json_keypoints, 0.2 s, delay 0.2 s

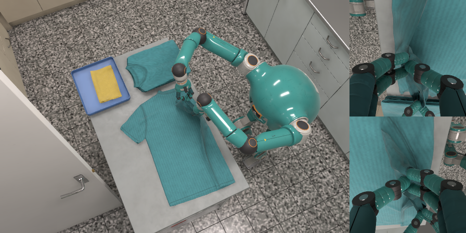R 500 -233 153, -6 24 -97, -100 4 7, 0, tips 0 -5 143, 12 6 145, -12 6 145. L 476 -124 150, -5 -17 -98, 100 -6 -4, 0, tips 0 4 142, 12 -6 145, -12 -6 144. Base. Camera 936 476 1794, -18 -36 -92, -88 47 -1
{"right": {"points": [506.7, -262.4, 269.3, 509.8, -233.4, 152.4, 489.9, -232.7, 153.8], "thumb": [0.0, -5.0, 142.8], "index": [11.5, 6.0, 144.8], "middle": [-11.5, 6.0, 144.9]}, "left": {"points": [482.2, -103.6, 268.3, 486.3, -124.3, 149.8, 466.4, -123.2, 150.6], "thumb": [0.0, 4.4, 142.2], "index": [11.5, -6.4, 144.7], "middle": [-11.5, -5.8, 144.2]}, "base": [0.0, 0.0, 0.000]}

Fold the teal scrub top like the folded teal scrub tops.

{"right": {"points": [471.9, -259.4, 278.3, 477.3, -233.1, 160.9, 457.2, -232.2, 161.9], "thumb": [0.0, 6.0, 136.8], "index": [11.5, -2.6, 140.8], "middle": [-11.5, -3.3, 140.8]}, "left": {"points": [460.2, -103.1, 271.1, 465.3, -123.6, 152.5, 445.4, -122.4, 153.2], "thumb": [0.0, -5.5, 137.1], "index": [11.5, 2.5, 140.6], "middle": [-11.5, 1.6, 141.0]}}
